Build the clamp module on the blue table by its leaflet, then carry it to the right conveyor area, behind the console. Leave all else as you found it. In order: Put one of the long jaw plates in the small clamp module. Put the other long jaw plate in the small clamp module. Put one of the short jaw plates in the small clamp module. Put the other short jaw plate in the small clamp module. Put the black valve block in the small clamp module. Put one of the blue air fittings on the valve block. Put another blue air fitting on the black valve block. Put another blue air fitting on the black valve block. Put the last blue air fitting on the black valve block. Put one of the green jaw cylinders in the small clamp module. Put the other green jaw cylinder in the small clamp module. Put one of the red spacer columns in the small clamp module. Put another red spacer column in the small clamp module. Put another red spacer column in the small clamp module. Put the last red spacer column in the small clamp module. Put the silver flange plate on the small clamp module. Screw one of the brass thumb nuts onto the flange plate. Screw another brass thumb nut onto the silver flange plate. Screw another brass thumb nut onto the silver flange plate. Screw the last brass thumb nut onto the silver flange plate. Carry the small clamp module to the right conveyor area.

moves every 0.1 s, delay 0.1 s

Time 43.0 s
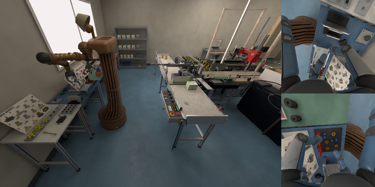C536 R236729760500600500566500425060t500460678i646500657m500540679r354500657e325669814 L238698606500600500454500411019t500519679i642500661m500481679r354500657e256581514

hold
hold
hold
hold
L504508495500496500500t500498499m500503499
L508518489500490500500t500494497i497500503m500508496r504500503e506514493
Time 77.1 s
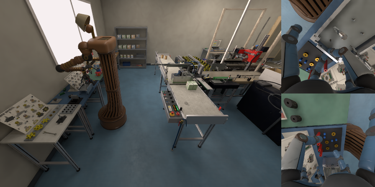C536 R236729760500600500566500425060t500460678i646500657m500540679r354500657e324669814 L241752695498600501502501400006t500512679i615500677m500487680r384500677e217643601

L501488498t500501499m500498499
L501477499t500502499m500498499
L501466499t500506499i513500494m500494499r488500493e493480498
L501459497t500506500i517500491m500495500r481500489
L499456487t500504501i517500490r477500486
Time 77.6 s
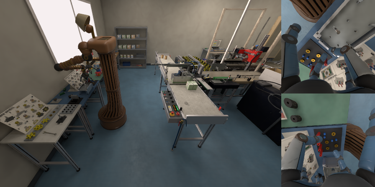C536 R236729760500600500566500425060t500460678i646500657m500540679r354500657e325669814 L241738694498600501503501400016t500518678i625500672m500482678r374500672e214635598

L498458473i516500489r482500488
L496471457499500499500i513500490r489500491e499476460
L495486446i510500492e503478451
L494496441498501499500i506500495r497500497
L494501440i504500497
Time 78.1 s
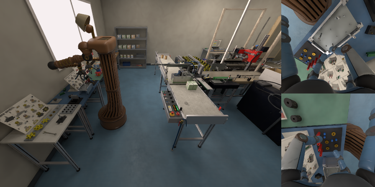C536 R236729760500600500566500425060t500460678i646500657m500540679r354500657e325670814 L238725671499600500502500400019t500519679i644500659m500481679r359500662e215623574

L495504441r495500496e517489446
L495505441r495500496e519484450
L495506441498501500500e521484451
L494506441e525485451
L494506442498500499500e526483455
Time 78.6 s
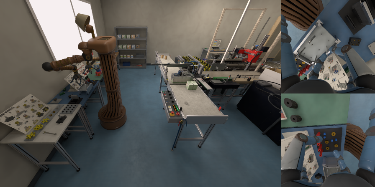C536 R236729760500600500566500425060t500460678i646500657m500540679r354500657e325669814 L234728638499600499500499400019t500519679i646500657m500481679r355500659e227616544

L494506442e528482458
L494507442e530482461
L494507441499501500500
L494508442
L495511446498500500500
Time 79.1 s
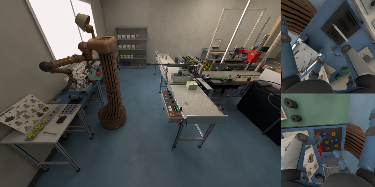C536 R236729760500600500566500425060t500460678i646500657m500540679r354500657e325669814 L230732606500600497499497400019t500519679i646500657m500481679r355500659e245606521

L496517457e518495484
L497521471499500500500
L499521485
L500519495
L501511500
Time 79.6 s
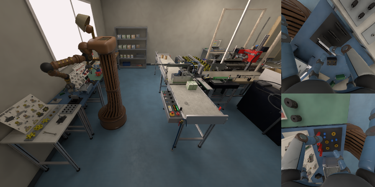C536 R236729760500600500566500425060t500460678i646500657m500540679r354500657e324670814 L229743592500600496499496400019t500519679i646500657m500481679r355500659e251608516

hold
hold
hold
hold
L501500501
hold
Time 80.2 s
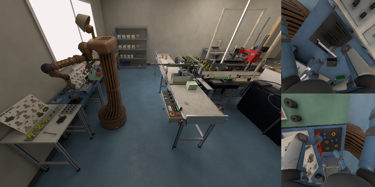C536 R236729760500600500566500425060t500460678i646500657m500540679r354500657e324670814 L229744592500600495499495400019t500519679i646500657m500481679r355500659e251609516

hold
hold
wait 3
L501508500501500500500e506514497
L501516500e514528492
L501517499501500500500e510525496
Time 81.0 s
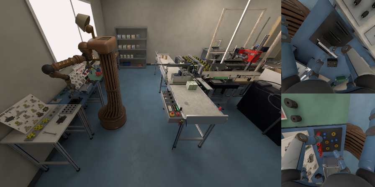C536 R236729760500600500566500425060t500460678i646500657m500540679r354500657e325669814 L229748593500600496499496400019t500519679i646500657m500481679r355500659e254616515

L501514499
L501508500
hold
hold
hold
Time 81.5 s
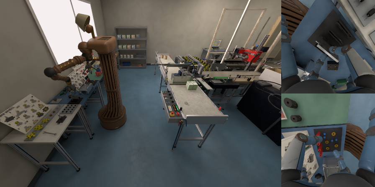C536 R236729760500600500566500425060t500460678i646500657m500540679r354500657e325669814 L229752593500600497499497400019t500519679i646500657m500481679r355500659e255619515

Lt500497500m500502500
Lt500495500m500505500
Lt500495500
Lt500495500m500505500
Lt500494500m500505500
Lt500500499m500505500
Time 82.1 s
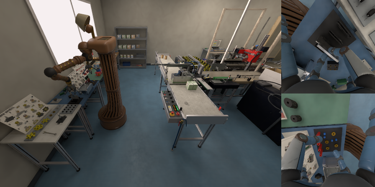C536 R236729760500600500566500425060t500460678i646500657m500540679r354500657e325669814 L229752592500600497499497400008t500514680i646500657m500486679r355500659e255619515

Lt500501499m500506500
Lt500492496i499500501m500509495r499500499
Lt500480489i494500505m500522484r502500502
Lt500471481i493500506m500533472r506500505
Lt500471480i492500506m500537469r509500507
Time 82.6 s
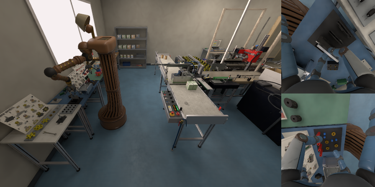C536 R236729760500600500566500425060t500460678i646500657m500540679r354500657e325669814 L229752592500600497499497400003t500512679i643500660m500489679r357500660e255620515

Li492500506r509500507
Li492500506r506500504
Li492500505r503500502
L501497500i492500505
L501489500t500473481i492500505
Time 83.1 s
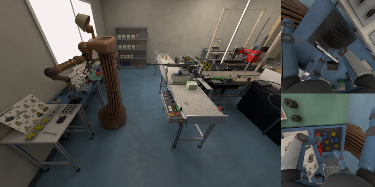C536 R236729760500600500566500425060t500460678i646500657m500540679r354500657e325669814 L229752592500600497499497400002t500511679i630500669m500489678r373500672e255619515

L502480502i492500505
L504474509i491500505r498500498
L507472520501499500500
L513476536
L517480549501499500500i497500501
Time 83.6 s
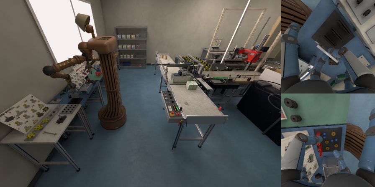C536 R236729760500600500566500425060t500460678i646500657m500540679r354500657e325669814 L231740599500600498500498400002t500511678i619500676m500489678r376500674e252615516

L518482555e470515528
L518484554501499500500i497500501e469516532
L517486548e473515529
L516488540501500500500e478514527
L512492528501500500500e485511521
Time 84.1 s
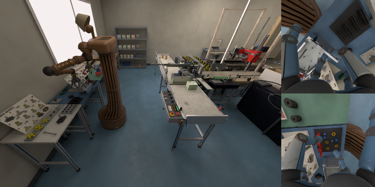C536 R236729760500600500566500425060t500460678i646500657m500540679r354500657e325669814 L240731627500600499502499400002t500511678i616500677m500489678r377500675e237624532

L508497518e490508514
L504499509
L502499502501500500500
L501499499
hold
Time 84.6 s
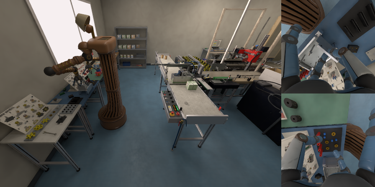C536 R236729760500600500566500425060t500460678i646500657m500540679r354500657e325669814 L243730635500600500502500400002t500511678i615500677m500489678r377500675e235626536

hold
hold
hold
L501500498
hold
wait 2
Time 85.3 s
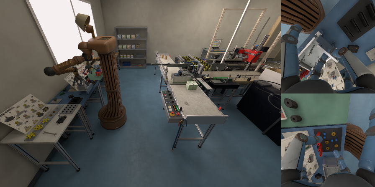C536 R236729760500600500566500425060t500460678i646500657m500540679r354500657e325669814 L243730634500600500502500400002t500511679i615500677m500489678r377500674e235626536

Lt500474482m500538469r494500496
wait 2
L501500499
L501502499
L501503498
L501503498
L501503499500499500500
L501504499
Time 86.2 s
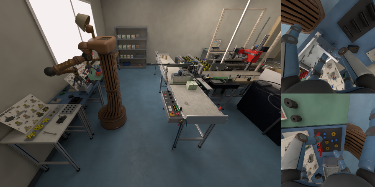C536 R236729760500600500566500425060t500460678i646500657m500540679r354500657e325669814 L243732634500600500502500400002t500511679i615500677m500489678r376500674e235627536

L501504499
L501503500
L501502500
hold
hold
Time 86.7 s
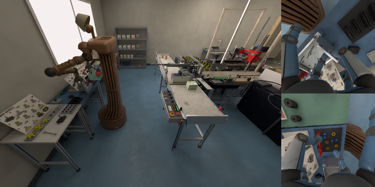C536 R236729760500600500566500425060t500460678i646500657m500540679r354500657e325669814 L243734634500600500503500400002t500511679i615500677m500489678r376500674e235629536

hold
L501503499
L501507499
L501511499
L502514499
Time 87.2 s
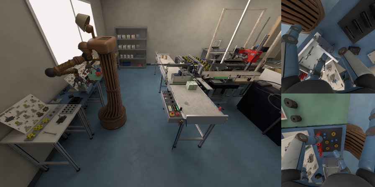C536 R236729760500600500566500425060t500460678i646500657m500540679r354500657e325669814 L243737634500600500503500400002t500511679i615500677m500489678r376500674e236631536

L501520499
L501524499m499538468
L502524499
L501521499
L501515499
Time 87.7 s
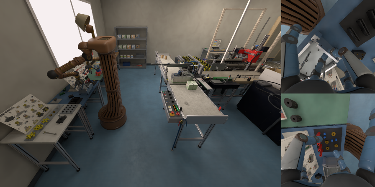C536 R236729760500600500566500425060t500460678i646500657m500540679r354500657e325669814 L243750634500600500503500400002t500511679i615500677m500489678r376500674e237638538

L501508500
L501504500
hold
L501500499
hold
Lt500480487m500530477r496500497
Lt500493496m500511493r498500499
L501499499t500501500m500499500r499500500
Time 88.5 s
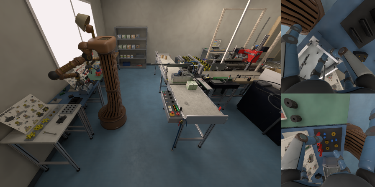C536 R236729760500600500566500425060t500460678i646500657m500540679r354500657e325669814 L243752634500600500503500400002t500511679i615500677m500489678r377500675e238640539

Lt500501500m500499500
L501497499t500502500m500499500e497495501
L501488499t500502499m500499499r501500500
L500477499t500505499i510500495m500495499r493500495
L495469497500497500500t500511500i519500489m500489500r486500490
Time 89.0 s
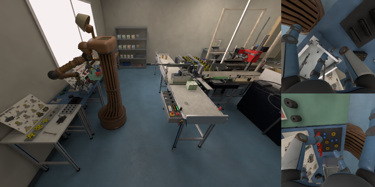C536 R236729760500600500566500425060t500460678i646500657m500540679r354500657e325669814 L243748634500600500503500400009t500514679i616500677m500486678r377500675e237636538

L487466494499493499500t500515501i520500488m500484501r484500489
L470476486498485498500t500517501i519500487m500482501r486500489
L453491480498476498500t500517500i513500491m500482500r490500492e506490489
L446500477498472498500t500513500i508500494m500486500
L445505476497472498500i504500497r496500497
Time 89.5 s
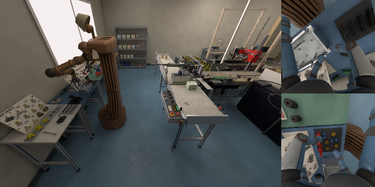C536 R236729760500600500566500425060t500460678i646500657m500540679r354500657e325669814 L227737627503600498531497405054t500538679i644500660m500464678r357500660e239629532

L447510477496473498500
L449515478496473499500i502500498e497509507
L456525481497477500500i501500499
L465535485497482501500
L481540491498490501500
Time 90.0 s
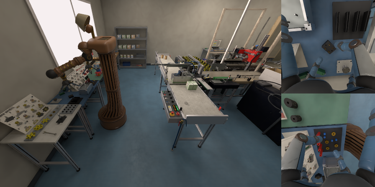C536 R236729760500600500566500425060t500460678i646500657m500540679r354500657e325669814 L199747616509599494572489431065t500543679i646500658m500458679r354500658e238637536

L495539497499497502500e500522513
L501531499e500516510
L502522500e500512507
L502512500
hold
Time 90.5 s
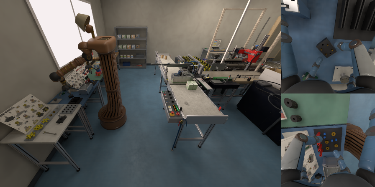C536 R236729760500600500566500425060t500460678i646500657m500540679r354500657e325669814 L196764614509599493576489436065t500543679i646500658m500458679r354500658e239645541

L501499499
L501499499
hold
hold
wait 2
L501507501
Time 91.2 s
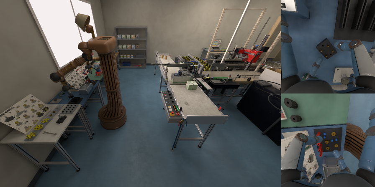C536 R236729760500600500566500425060t500460678i646500657m500540679r354500657e325669814 L196764614508599493576490436065t500543679i646500658m500458679r354500658e239645540

L501515502
L501517502
L501514501
L502508500
hold
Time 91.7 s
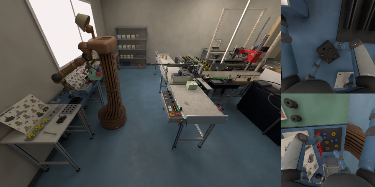C536 R236729760500600500566500425060t500460678i646500657m500540679r354500657e325669814 L196772616508599493576489436065t500543679i646500658m500458679r354500658e239650543

hold
hold
Lt500494500m500505500
hold
Lt500494500m500505500
L501499499t500494500m500505500
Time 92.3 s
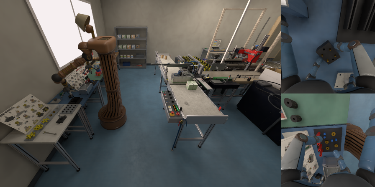C536 R236729760500600500566500425060t500460678i646500657m500540679r354500657e325669814 L196772615508599493576490436056t500537679i646500658m500462679r354500658e239650543

Lt500497500m500505500
Lt500500499m500501500
Lt500489495i498500502m500515494r502500501
Lt500478489i494500505m500529485r505500504
Lt500471484i493500506m500539476r508500506
Lt500472485i492500506m500538477r508500506
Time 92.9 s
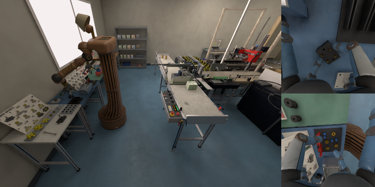C536 R236729760500600500566500425060t500460678i646500657m500540679r354500657e325669814 L196772615508599493576490436049t500533678i642500661m500465679r358500660e239650543

L501494499i492500506m500539477r508500506
L501486499i492500506r508500506
L500475499i492500505r508500505e496485495
L500464500i492500505r508500505e495479493
L501455500i492500505r508500505e496476490
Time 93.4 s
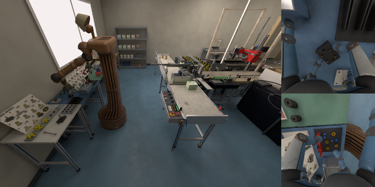C536 R236729760500600500566500425060t500460678i646500657m500540679r354500657e325669814 L196764615508599493576490436048t500533678i630500670m500465678r370500670e239644540

L501448499i492500505r508500505e496472488
L502443501500501499500r509500504e495470490
L507442505500502499500e495469492
L515447514500505499500t500474486r505500502e493473497
L524456525500510500500e490479504
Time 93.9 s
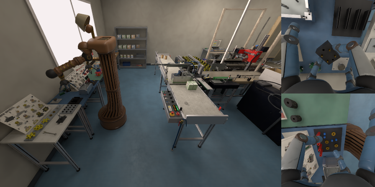C536 R236729760500600500566500425060t500460678i646500657m500540679r354500657e325669814 L197734617507600493574490434048t500533678i621500675m499465678r382500676e237628534

L532469534500514500500e485486514
L538480540500516499500e482494522
L540487542500517499500e480497527
L541489542500518499500
L541489542500518499500
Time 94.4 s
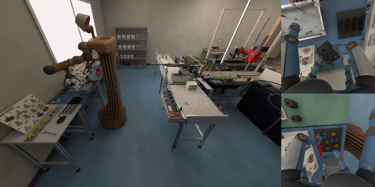C536 R236729760500600500566500425060t500460678i646500657m500540679r354500657e325669814 L216721638505600491552490415048t500533678i621500675m499465678r384500677e227623546

L541489542501517499500
L541495541501517500500e480503543
L540504540500517500500
L533519533500514499500m502539476
L521537520500508499500
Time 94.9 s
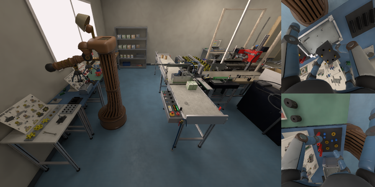C536 R236729760500600500566500425060t500460678i646500657m500540679r354500657e325669814 L238720661502599490522490403048t500533678i621500675m500465678r384500677e217628570

L511546508501504500500e503527516
L504544501501501500500e505523507
L501535498e506519503
L500526498e505514501
L501516499
